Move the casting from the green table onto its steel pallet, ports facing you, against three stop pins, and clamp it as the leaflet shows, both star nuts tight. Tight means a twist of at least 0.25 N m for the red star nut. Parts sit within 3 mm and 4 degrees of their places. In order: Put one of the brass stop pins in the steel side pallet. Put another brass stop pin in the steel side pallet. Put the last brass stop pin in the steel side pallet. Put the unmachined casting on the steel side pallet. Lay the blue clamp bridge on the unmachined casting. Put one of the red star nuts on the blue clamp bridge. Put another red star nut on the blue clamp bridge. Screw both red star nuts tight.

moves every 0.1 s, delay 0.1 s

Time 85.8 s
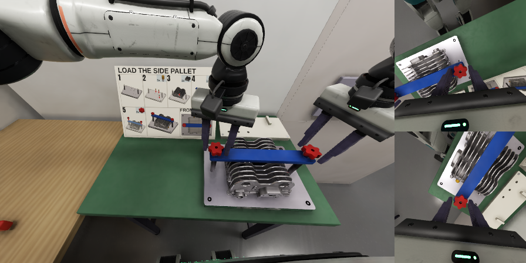C546 R582579305500600500443500582050e635528253 L515579307500600500400500506050e442506291 E496546

R500500500500443500500 L500500500500442500500
R500500500500443500500 L501499500500442500500e504485492
R500500500500442499500 L500500500500442499500
R500500500500442499500e500498500 L500500500500443499500
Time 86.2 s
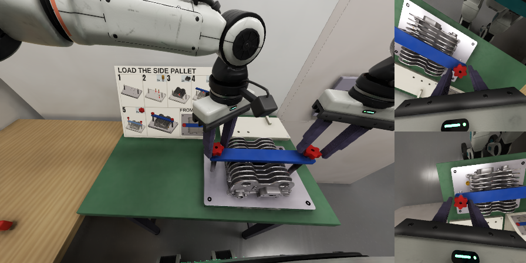C546 R582579304501600500400501507050e635529253 L515579307500600500433500425050e443499287 E496546

R499499500500446500500 L500499500500447500500
R499499500500467500500 L500500500500467500500e505490494
R500500500500489500500 L500500500500489500500
hold
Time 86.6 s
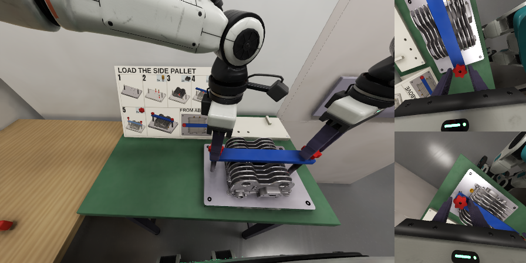C546 R582579304500600501410501456050e635528253 L515579307500600500479500402050e445495285 E496546

hold
R501500500500502500460 L500500500500502500460
R501500500500508500460 L500500500500508500460
R500500500500528500460 L500500500500528500460
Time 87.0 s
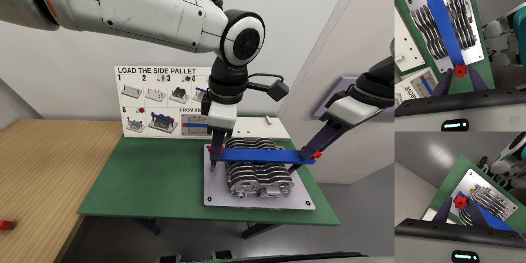C546 R582579304500600501409501459050e635528253 L515579307500600500476500403050e445495285 E496546

R500500499500547500500 L500500500500548500500e495513508
R500500499500555500460 L499500500500556500500
R501500500500556500490 L500500500500557500500e495513507
R502501500500556500490 L501501500500558500500
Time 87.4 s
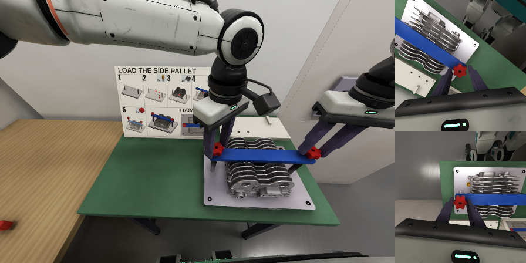C546 R582579304500600500407500538041e635528253 L515579307500600500412500452041e442502289 E496546

R502501500500557500490e500496498 L500500499500558501460
R502501500500557500500 L500500499500558501500
R502501500500557500500 L500500499500558501500e499511505
R502500500500557500500 L500500499500558501500
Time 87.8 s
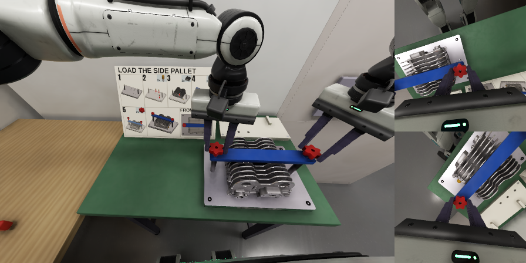C546 R582579305500600500470500595041e635527253 L515579307500600500408500539041e441508292 E496546

R502500500500557500500 L500500499500558501500
R502500500500557500500 L500500499500558501500e500510503
R502500500500557500500 L500500499500557501500
R502500499500557499500 L500500499500557501500e500509503
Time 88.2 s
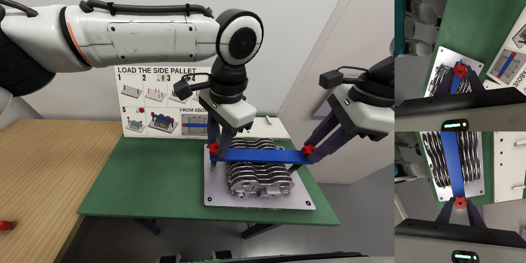C546 R582579305499600500554500584041e635527253 L515579307500600500472500596041e441513293 E496546

R502500499500557499500 L500500499500558501500
R502500499500557500500 L500501499500558500500e499507502
R502500499500557500500 L499501500500558500500
R502500499499557500500e500495498 L500501500500558500500
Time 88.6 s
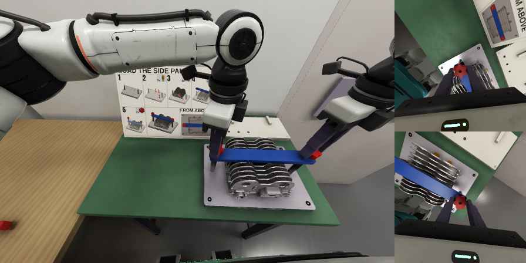C546 R582579305499600501597501523041e635527253 L515579307500600500548500588041e441516294 E496546

R502501499499556500500 L500500500500558500500
R501501499500556500500 L500500500501558500500
R501501499500557500500 L500500500500558500500e499505501
R501501499500557500500 L500500500500558500500
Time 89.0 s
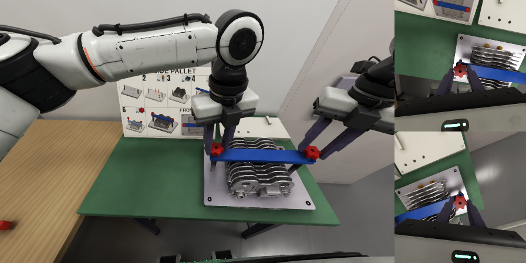C546 R583579305500600501573501432041e635526253 L515579307500600500600500507041e441521296 E496546

R501501499500553500500 L500500500500553500500
R501501499500533500500 L500500500500533500500
hold
hold
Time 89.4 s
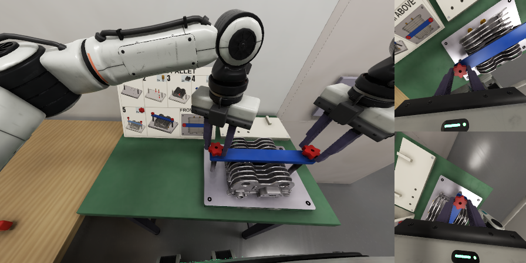C546 R583579305500600501532501405040e635526253 L515579307500600500590500457041e441523296 E496546

L500500500500500500500
R500500499499504500500 L500500500500504500500
R500500499500523500500 L500500500500522500500
R500500499500539500500 L500500500500538500500e499501500
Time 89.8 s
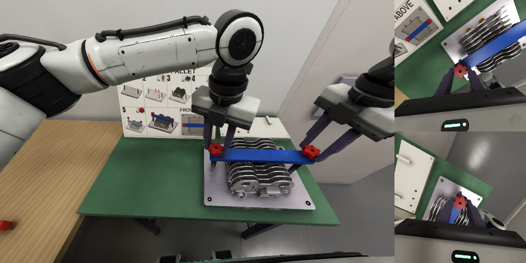C546 R583579304500600501517501402040e635526253 L515579307500600500583500444041e441524296 E496546

R500500499500529500500 L500500500500528500500
R500500500500512500500 L500500500500510500500
hold
hold
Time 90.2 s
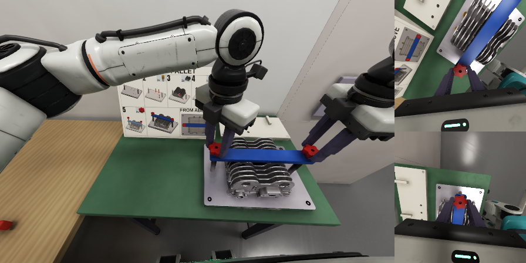C546 R582579304500600501494501400040e635526253 L515579307500600500567500425041e441523296 E496546

L500500500500521500500
L500500500500538500500
L500500500500527500500
L500500500500510500500
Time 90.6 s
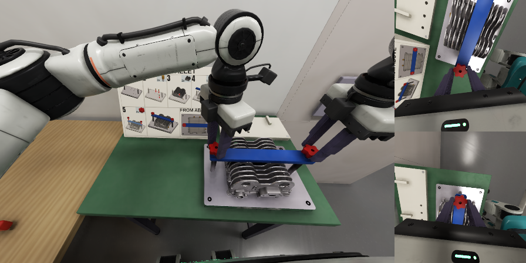C546 R582579304500600501493501400040e635526253 L515579307500600500537500407040e442525296 E496546

hold
hold
L501501500500499500514
L501501500500494500510
L501501500500477500500
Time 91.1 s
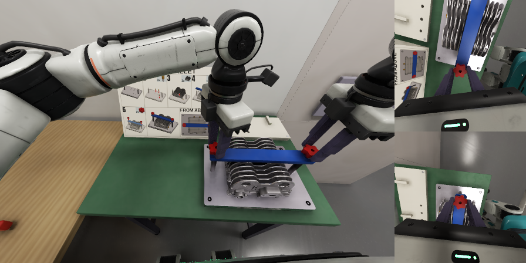C546 R582579304500600501493501400040e635526253 L515579307500600500538500407040e442525296 E496546

L501501500500460500500e499494499
L501501500500453500500
L500500500500452500500
L500500500500452500500
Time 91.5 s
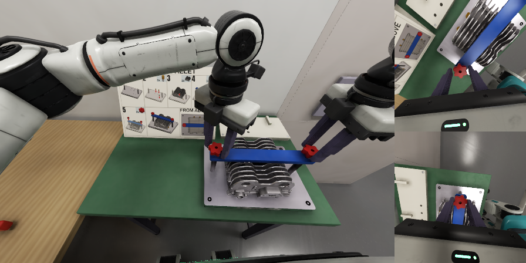C546 R582579304500600501493501400040e635526253 L515579307500600500583500444050e441523296 E496546

L500500500500452500500e498491498
L500500500500453500500
L500499499500457500500
L501499500500473500500
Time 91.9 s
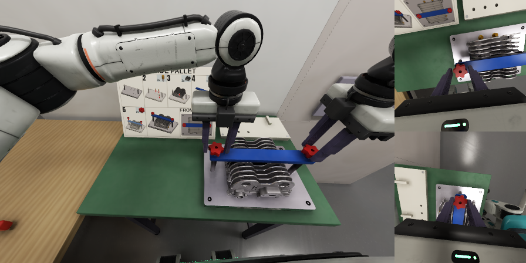C546 R582579304500600501493501400040e635526253 L515579307500600500599500513050e441520296 E496546

L501500500
hold
hold
L500500500500500500500
L500500500500500500460
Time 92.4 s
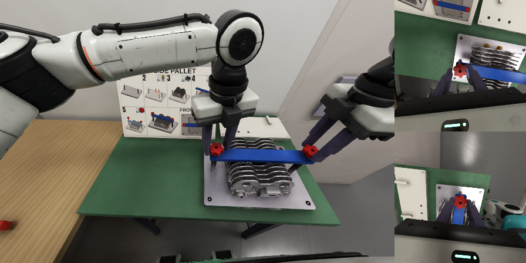C546 R582579304500600501493501400040e635526253 L515579307500600500596500529050e441520295 E496546

L500500500500502500460
L500500500500506500460
L500500500500516500500
L500500500500525500500
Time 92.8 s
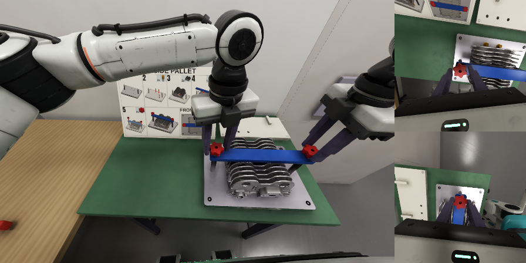C546 R582579304500600501493501400040e635526253 L515579307500600500599500517041e441521296 E496546

L500500500500529500460
L500500499500528500490e500500500
L500500499500518500490
L500500499500507500490
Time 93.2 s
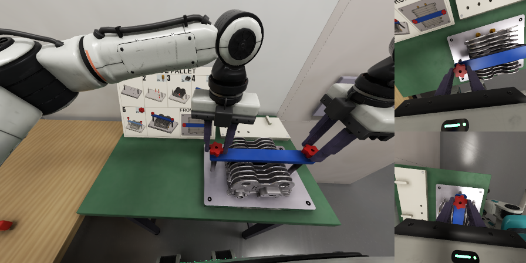C546 R582579304500600501492501400040e635526253 L515579307500600500598500481040e441521296 E496546

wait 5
R501500500500501500500
hold
hold
L500500499500523500500
L500500499500542500500
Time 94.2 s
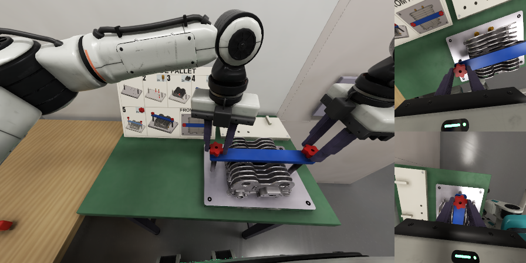C546 R582579304500600501492501400040e635526253 L515579307500600500597500475040e441522296 E496546

L500500499500531500500
L500500500500512500500
hold
L501500500500502500500
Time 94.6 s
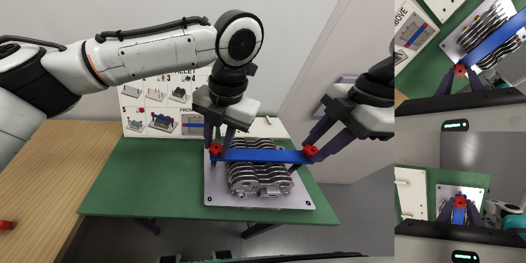C546 R582579304500600501492501400040e635526253 L515579307500600500583500444040e441523296 E496546

R501500500500501500514 L501500500500502500514
R501500500500501500512 L501500500500502500512
hold
hold
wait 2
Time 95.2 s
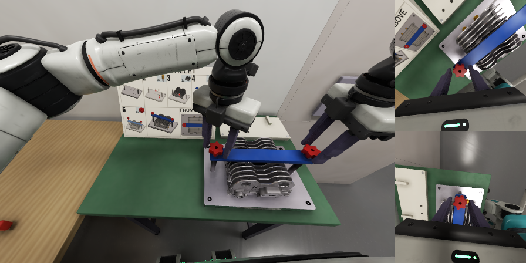C546 R583579304500600501492501400052e635527253 L515579306500600500582500443052e441523296 E496546

R500497499500500500513 L499496500500501500513
R500480497 L499479497
R500462492500500500524e498487500 L500462492500500500523e502474494
R499458482 L500458482e500463490
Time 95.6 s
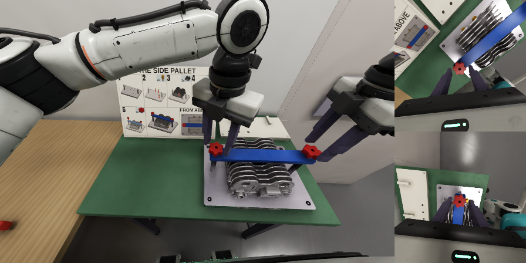C546 R583570303500600501492501400052e635524252 L515570305500600500582500442052e442518295 E496546

R499466475 L499463475e499468490
R500481482 L499479482
R500494494 L500494494
hold
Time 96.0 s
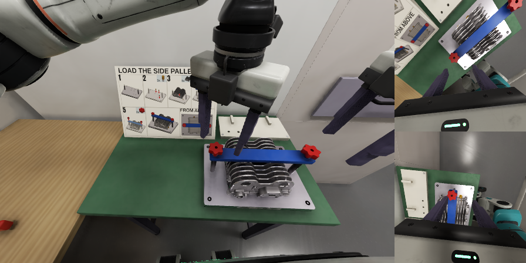C546 R583561296500600501491501400076e635523250 L515560298500600500582500442075e441509292 E496546

hold
hold
hold
hold
